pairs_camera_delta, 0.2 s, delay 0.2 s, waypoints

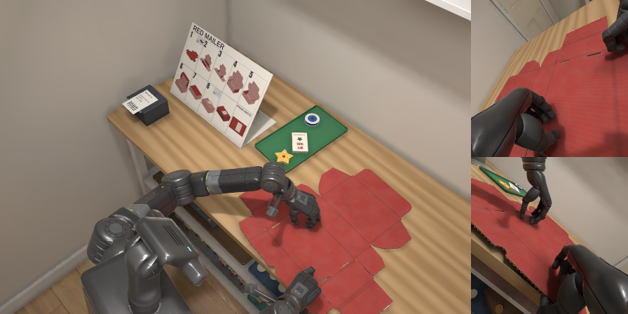R 195 382 1280, 23 38 90, 60 -78 18, 28, tips 16 17 107, 16 76 107, 6 44 74, -10 40 66, -21 39 60. L 213 211 1401, 4 63 78, -97 -17 18, 20, tips 15 -30 125, 21 -64 125, 4 -65 125, -12 -65 122, -28 -67 110. Base. Camera 2045, -1 -63 -78

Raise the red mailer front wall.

R: position x=+4 y=-13 z=-11 rotation rx=+0.4 ry=+0.3 rz=-0.3 grip=-2 thumb thumb_x=+1 thumb_y=+2 thumb_z=-1 index index_x=+0 index_y=+0 index_z=+0 middle middle_x=+0 middle_y=+0 middle_z=+0 ring ring_x=+0 ring_y=+0 ring_z=+0 little little_x=+1 little_y=+0 little_z=+0 | L: position x=+0 y=+4 z=+4 rotation rx=-0.1 ry=-0.1 rz=-0.5 grip=+1 thumb thumb_x=+0 thumb_y=+0 thumb_z=+0 index index_x=+0 index_y=+1 index_z=+1 middle middle_x=+0 middle_y=+0 middle_z=+0 ring ring_x=+0 ring_y=+0 ring_z=+0 little little_x=+0 little_y=+0 little_z=+0 | base forward=+0 left=+0 turn_left=+0.0
